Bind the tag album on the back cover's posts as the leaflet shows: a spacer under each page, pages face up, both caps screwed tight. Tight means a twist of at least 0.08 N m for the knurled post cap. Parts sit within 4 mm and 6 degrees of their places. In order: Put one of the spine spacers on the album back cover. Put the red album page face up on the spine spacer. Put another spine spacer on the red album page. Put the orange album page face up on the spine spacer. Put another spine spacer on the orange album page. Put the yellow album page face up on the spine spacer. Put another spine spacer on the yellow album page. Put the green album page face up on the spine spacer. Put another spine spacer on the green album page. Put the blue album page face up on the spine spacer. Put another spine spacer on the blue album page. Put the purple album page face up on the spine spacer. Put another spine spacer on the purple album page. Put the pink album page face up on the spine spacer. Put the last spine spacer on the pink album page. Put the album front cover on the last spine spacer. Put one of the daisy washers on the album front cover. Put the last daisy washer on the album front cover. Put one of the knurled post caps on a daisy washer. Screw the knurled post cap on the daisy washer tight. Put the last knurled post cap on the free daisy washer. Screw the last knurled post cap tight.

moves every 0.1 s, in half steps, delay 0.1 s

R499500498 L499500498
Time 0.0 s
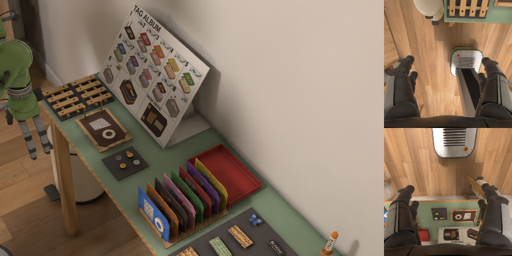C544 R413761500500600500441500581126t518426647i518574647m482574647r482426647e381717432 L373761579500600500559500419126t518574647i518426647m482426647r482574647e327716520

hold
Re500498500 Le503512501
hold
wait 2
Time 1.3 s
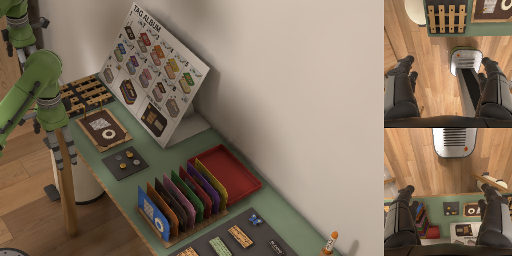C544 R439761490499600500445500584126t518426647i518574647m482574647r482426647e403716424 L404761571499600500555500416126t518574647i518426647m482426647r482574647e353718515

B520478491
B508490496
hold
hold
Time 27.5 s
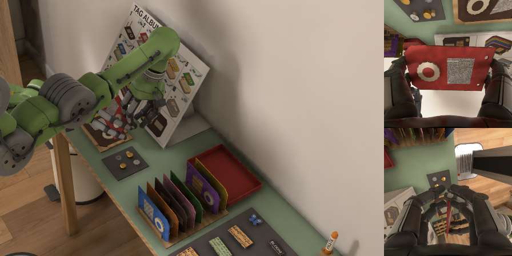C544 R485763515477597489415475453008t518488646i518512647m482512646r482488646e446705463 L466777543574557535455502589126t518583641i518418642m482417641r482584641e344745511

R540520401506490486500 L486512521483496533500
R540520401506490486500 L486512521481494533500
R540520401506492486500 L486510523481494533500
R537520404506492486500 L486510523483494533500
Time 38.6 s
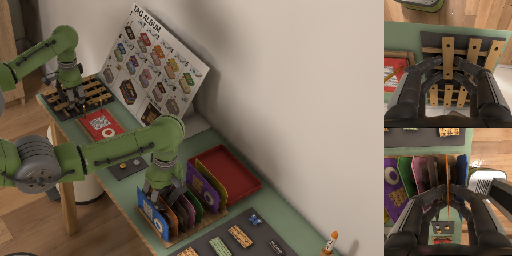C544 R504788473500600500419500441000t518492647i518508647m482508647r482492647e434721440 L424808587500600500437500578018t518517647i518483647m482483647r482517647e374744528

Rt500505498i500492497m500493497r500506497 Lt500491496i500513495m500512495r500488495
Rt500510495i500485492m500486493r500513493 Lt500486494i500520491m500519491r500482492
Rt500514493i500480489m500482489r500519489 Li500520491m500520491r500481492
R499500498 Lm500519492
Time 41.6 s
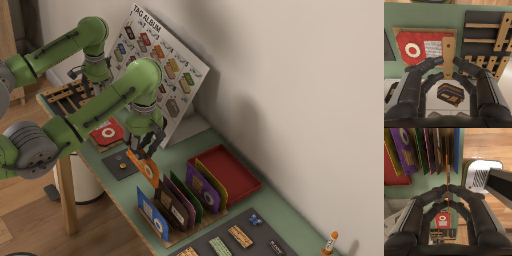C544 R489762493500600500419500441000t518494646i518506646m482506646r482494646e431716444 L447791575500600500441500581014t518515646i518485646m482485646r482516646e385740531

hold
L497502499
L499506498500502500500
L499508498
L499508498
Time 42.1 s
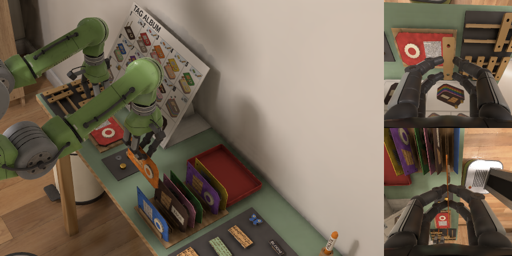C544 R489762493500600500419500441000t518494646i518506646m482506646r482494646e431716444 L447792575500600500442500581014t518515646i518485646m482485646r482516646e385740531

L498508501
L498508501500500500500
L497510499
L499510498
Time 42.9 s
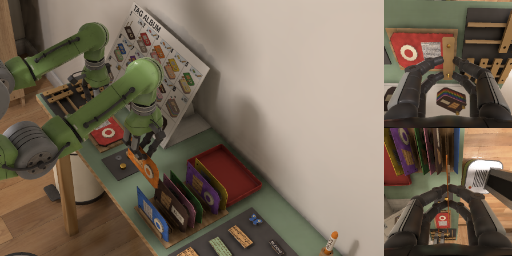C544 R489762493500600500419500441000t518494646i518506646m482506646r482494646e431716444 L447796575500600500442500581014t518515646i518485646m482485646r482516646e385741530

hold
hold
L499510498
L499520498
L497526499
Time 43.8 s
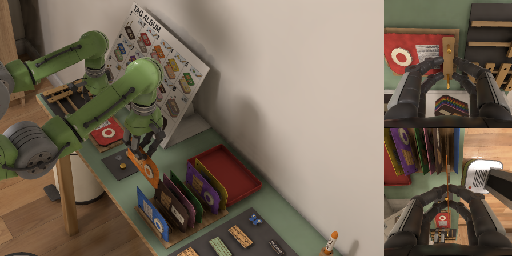C544 R489762493500600500419500441000t518494646i518506646m482506646r482494646e431716444 L448805575500600500442500581015t518515646i518485646m482485646r482516646e385742530

L497504499t500501500i500499500m500499500r500501500
L497500499i500499500m500499500
Lt500502500i500498500m500498500r500502500
Lt500502500i500498500m500498500r500502500
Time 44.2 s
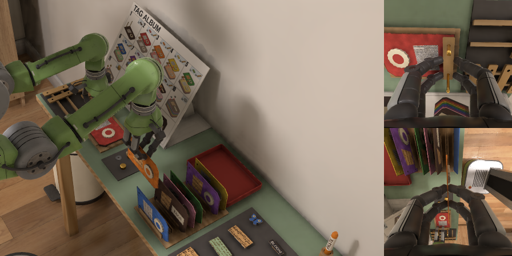C544 R489762493500600500419500441000t518494646i518506646m482506646r482494646e431716444 L447805575500600500442500581018t518517647i518483646m482483646r482518646e385742530

Lt500504500i500495500m500496500r500504500
Li500495500m500495500
Li500495500m500495500r500502500
Li500496500m500496500
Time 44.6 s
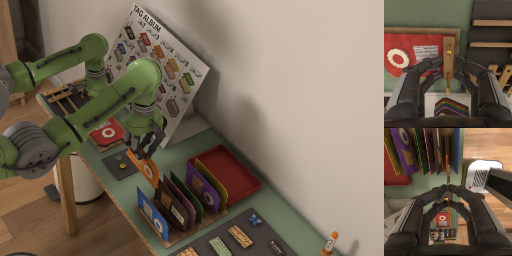C544 R489762493500600500419500441000t518494646i518506646m482506646r482494646e431716444 L447805575500600500442500581025t518521647i518480646m482480646r482521646e385742530

Lm500497500
hold
Lm500499500
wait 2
L497488497501500497500t500506500i500493501m500495501r500506500
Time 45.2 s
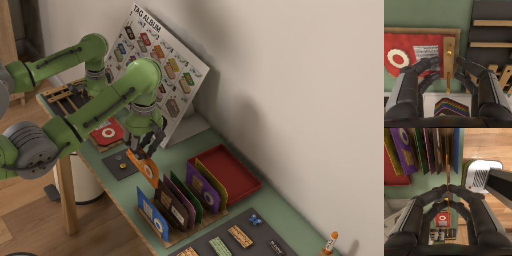C544 R489762493500600500419500441000t518494646i518506646m482506646r482494646e431716444 L447805575500600500442500581028t518521647i518477646m482478646r482521646e385742530

L494472494505500494500t500512500i500486501m500489501r500512500
L489450493508500491500t500516500i500484501m500484501r500517500
L486436488509500489500t500518500i500483500m500482500r500519500
L489436478510502484500t500518500i500483500m500481500r500519500
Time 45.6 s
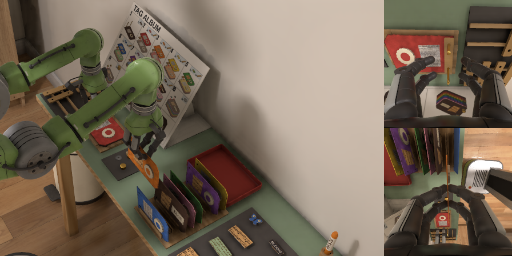C544 R489762493500600500419500441000t518494646i518506646m482506646r482494646e431716444 L446796574507600505442500581060t518538647i518462647m482463647r482537647e379743526

L495444472509502482500t500518500i500482500m500481500r500519500
L504460467512502479500t500518500i500482500m500481500r500519500
R498498501 L508478466515504474500t500517500i500482500m500481500r500519500
R497500511499500503500 L511484463516506470500t500519499i500482499m500481499r500519499
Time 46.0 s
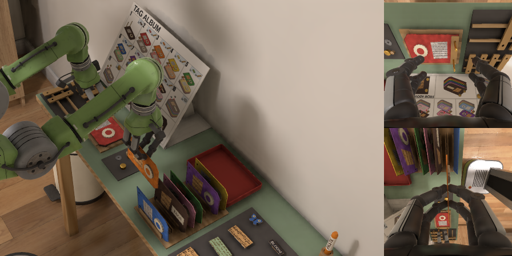C544 R489762493500600500419500441000t518494646i518506646m482506646r482494646e431716445 L447787568523596514444501583104t518561647i518440647m482440647r482560647e369745518

R495502529496504508500 L513480456518508469500t500517498i500482497m500482497r500518497
R489504552493508513500 L515480453518506469500t500517494i500482493m500482493r500518493
R486506574489510518500 L515480455517506467500t500513493i500482491m500483491r500517491
R483508591486512523500 L515482455517506467500t500512492
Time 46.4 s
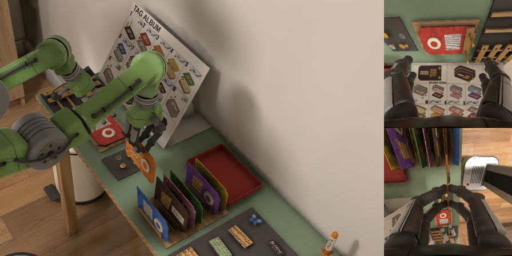C544 R487764504490599494417488446000t518494646i518506646m482506646r482494646e439712454 L451782558545586525448502585126t518582642i518418642m482418642r482582642e355746510

R481508600487514525500 L515482455518506469500t500507495i500493495
R481506592487516525500 L515482453516508470500t500504497m500497498
R481502579488516523500 L515482453515508468500
R479500567491512519500 L515480453517506467500
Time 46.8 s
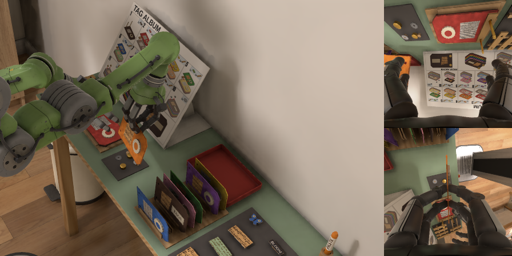C544 R482765526468593484416464459000t518494646i518506646m482506646r482494646e451705474 L456777548566568533453502588126t518589637i518412637m482411637r482589637e342744508

R474498558494508514500 L512482452517506467500
R465494555498506507500 L515482453517506467500
R456492554 L515482455516506470500
R460492540 L511486463514506477500
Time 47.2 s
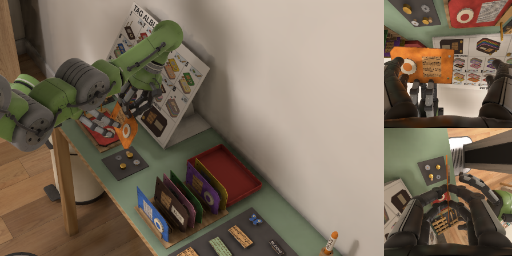C544 R475765537463591482417459463000t518494646i518506646m482506646r482494646e453701485 L459773539579549538457501590126t518589637i518411637m482411637r482589637e333743512

R470492524 L508492472509506482500
R484494509 L503496484505504490500
hold
hold
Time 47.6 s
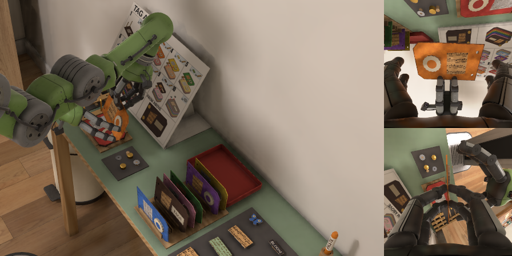C544 R471763540463591483417459463000t518494646i518506646m482506646r482494646e451701487 L461771536583541537459500591126t518589637i518411637m482411637r482589637e331742514

Rt500513493m500484492
hold
hold
L509502501
L518506505
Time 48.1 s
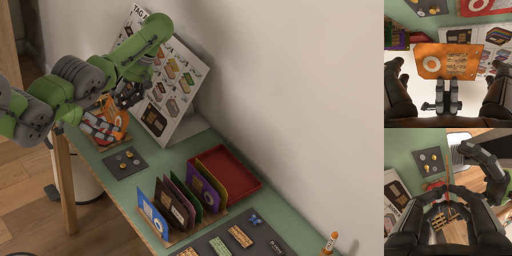C544 R471763540463591483417459463000t518494646i518506646m482506646r482494646e451702486 L461772536583541537459500591126t518589637i518411637m482411637r482589637e332743514

L525510507
L528512508502502499500
L526510509
L519508507
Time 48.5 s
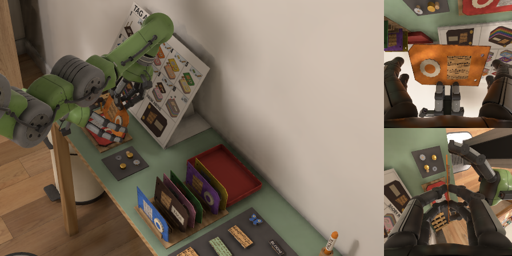C544 R471764540463591483417459463000t518494646i518506646m482506646r482494646e451702486 L467774538584540537460499592126t518589637i518411637m482411637r482589637e338745513

hold
L501500497
L499498498t500497502i500502501m500504502r500496502
Lt500492506i500507505m500509506r500491506
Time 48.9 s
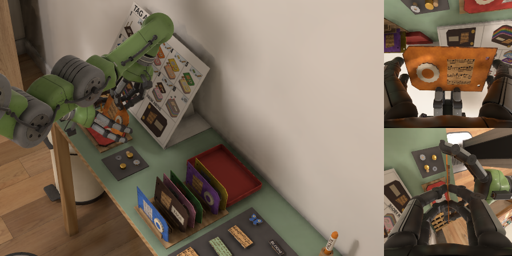C544 R471763540463591483417459463000t518494646i518506646m482506646r482494646e451702486 L469775539584540537460499592126t518588638i518412637m482413638r482587638e339745513

Lt500488508i500510507m500512508r500488508
Lt500489507i500510507m500510507r500490507
Lt500501499i500500499m500503501r500497501
R497498499 Lt500499499i500505501m500509503r500492502
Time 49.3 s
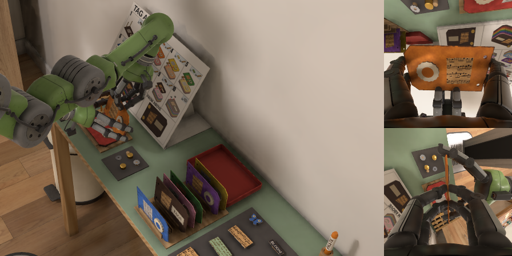C544 R471764540463591483417459463000t518494646i518506646m482506646r482494646e451702486 L469775539584540537460499592126t518582642i518416641m482415641r482584642e339745513

Lt500498500i500507502m500511504r500491503
Lt500496502i500506503m500509504
hold
Li500504502
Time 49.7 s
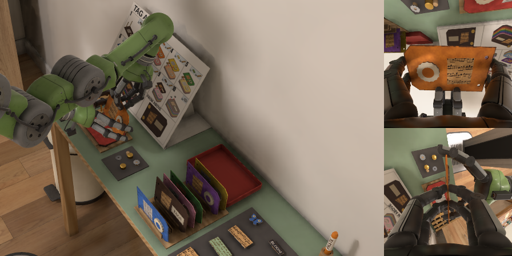C544 R471764540463591483417459463000t518494646i518506646m482506646r482494646e451702486 L469775539584540537460499592126t518582642i518417641m482417641r482583641e339745513

hold
Lr500491504
hold
L499500496
L501500496
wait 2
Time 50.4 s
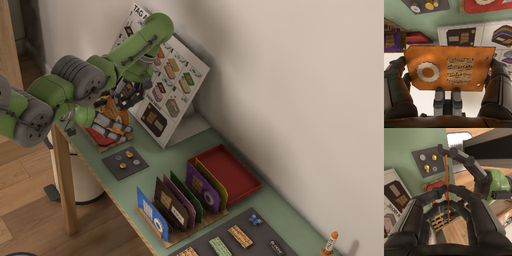C544 R471764540463591483417459463000t518493646i518507646m482507646r482494646e451702486 L469775539584540537460499592126t518582642i518417641m482417641r482583641e339745513

Rt500510495i500486493m500488494r500513494
Rt500503498i500495498m500496498r500504498
Rt500499500i500501500m500501500r500499500 L499500496500500500500
Rt500499500i500501500m500501500r500499500
Rt500499500i500502500m500502500r500499500
Rt500498500i500502500m500502500r500498500 L499498498
Rt500498500
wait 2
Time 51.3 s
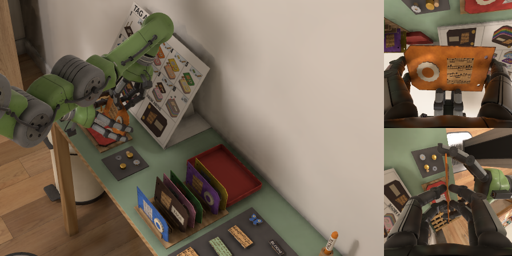C544 R471763540463591483417459463004t519490646i518510647m482510646r482490646e451701487 L469775539584540537460499592126t518582642i518417641m482417641r482583641e339745513

R504488499i500502500m500501500r500499500
R510478499t500499500
R523474493501498497500m500501500r500498500
R536480482503498495500t500499500m500501500
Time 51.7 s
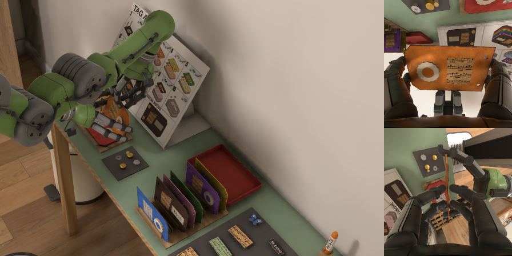C544 R473760540464592483417460462007t519489646i518511647m482511646r482489646e453699487 L469775539584540537460499592126t518582642i518417641m482417641r482583641e339745513

R550492467506496492500 L497502503497498505500
R561506453505494490500t500499500 L494504508492496513500i500503501r500490504
R571514446507492487500 L490506514488496523500
R576516442508492487500 L487508519486494528500
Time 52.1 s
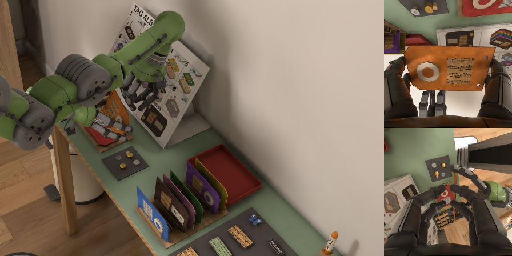C544 R487761532471595486416468457008t519488646i518512647m482511646r482488646e456700481 L467777541579550536458501591126t518582642i518417640m482417641r482582641e341745512

R577516440508492487500 L485510519482494531500t500497501i500504502m500508503
R577516440506492486500 L485510519481494533500
R578518442506492486500 L486510521483494533500
R578516442508492485500 L486512523483494533500
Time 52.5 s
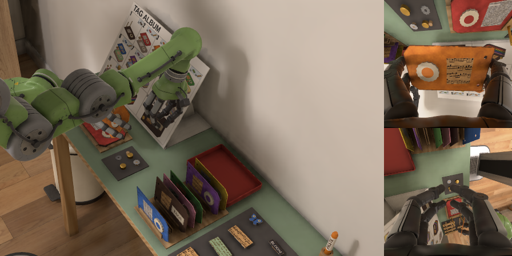C544 R505765519481598490416479450008t519488646i518512647m482512646r482488646e460704473 L464780546563571531454503589126t518581642i518416640m482416640r482582641e349746511

R578516442508494485500e521512466 L486512523482494531500i500506503r500492504
R578518442506494486500e512502484 L484512522481494533500e563504514
R574516443508492485500e522506470 L486510521481492533500m500509504
R571516446508492487500e522516470 L486512523483492533500i500505502
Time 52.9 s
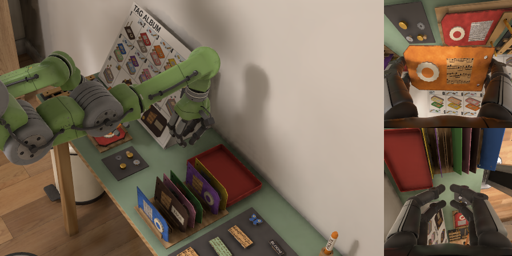C544 R523769507491600495417490445008t519488646i518512647m482512646r482488646e465706466 L460783550543588522449504586126t518582642i518417640m482417641r482582641e361746513

R561512455508494487500 L487510525483494533500
R547516462507494487500e507508487 L484512524483494533500e568498529
R535530470503496491500e510514484 L486510523483494533500e541500516
R527542479 L490510520483492533500e569484533
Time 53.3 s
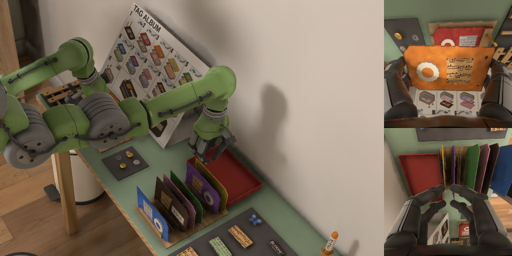C544 R535773500499600500419499441008t519488646i518512647m482512646r482488646e468709461 L457786555524596513445502584126t518582642i518417640m482417641r482582641e374745519

R515538489 L494506514481492533500e572476536
R505528494 L495506512484494530500e563476533
R497516499 L492516513491498518500e536486520
L488526514496498508500e509498510
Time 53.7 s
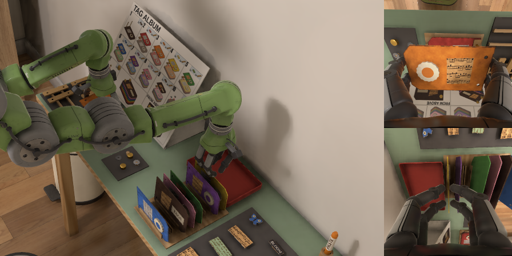C544 R538781497499600500419499441008t519488646i518512647m482512646r482488646e470710460 L456788558502600501441500581126t518582642i518417640m482417641r482582641e386740525

L487528511e499504504
L493524504e499504503
L496516501e500504500
hold
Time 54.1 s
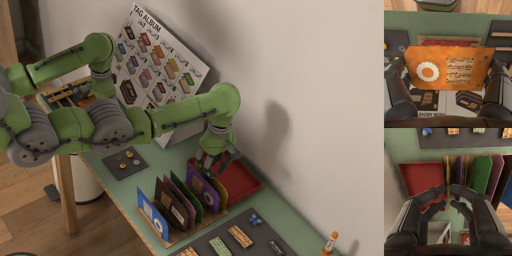C544 R537781497500600500419500441008t519488646i518512647m482512646r482488646e470711460 L454794560500600500441500580126t518582642i518417640m482417641r482582641e385741525

hold
hold
hold
hold
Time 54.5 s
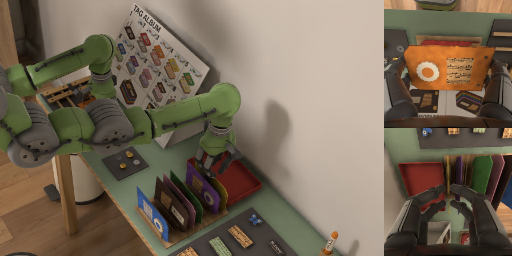C544 R538781498500600500419500441008t519488646i518512647m482512646r482488646e470711460 L454795560500600500441500580126t518582642i518417640m482417641r482582641e385741525

R496496499
R496496499 L498498501
hold
hold
L497498499
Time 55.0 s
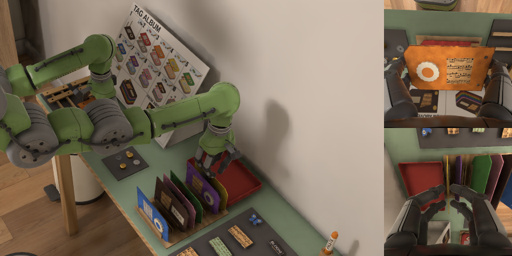C544 R537781498500600500419500441008t519488646i518512647m482512646r482488646e470711460 L454795560500600500441500580126t518582642i518417640m482417641r482582641e385741525

hold
L498500501498502501500t500498501i500505503m500510505
L496504501496502501500
L497506503496502501500
L496506501496502501500
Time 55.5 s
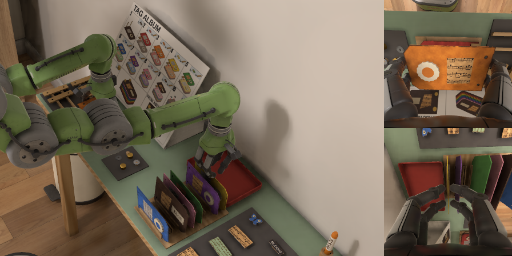C544 R537780498500600500419500441008t519488646i518512647m482512646r482488646e470711460 L453795560499600498442501581126t518582642i518417641m482417641r482583641e386741526

L498508501
L497508499498500501500
L497508499
L497508499
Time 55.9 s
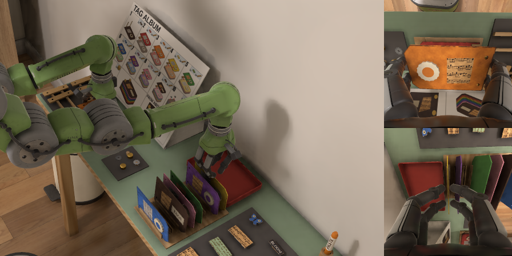C544 R537780498500600500419500441008t519488646i518512647m482512646r482488646e470711460 L453798560498600496442502581126t518582642i518417641m482417641r482583641e386741526

L498508501
L498506501
L497506499i500504502m500508504
hold
